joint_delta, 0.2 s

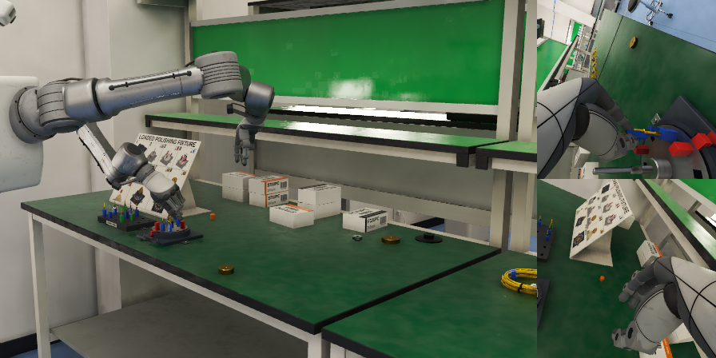R joints 80 85 -81 98 118 -46 -19, 661 -396 242, -5 8 -100, 75 66 2, 40, tips 14 23 134, 26 79 135, 7 79 135, -11 43 71. L joints 91 14 -112 96 3 -18 55, 504 -257 77, 45 -24 -86, 33 94 -9, 0, tips 17 -41 134, 17 -63 135, 7 -49 67, -11 -46 61. Torso joints 675. Base. Camera -944 -1372 515, 86 47 -18, 48 -88 0

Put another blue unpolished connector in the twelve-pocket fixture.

R500500500500500500500501t500499500i500500500m500500500r500500500 L493498497497495497496500t505460478i508539477m500500500r500500500 B500500500
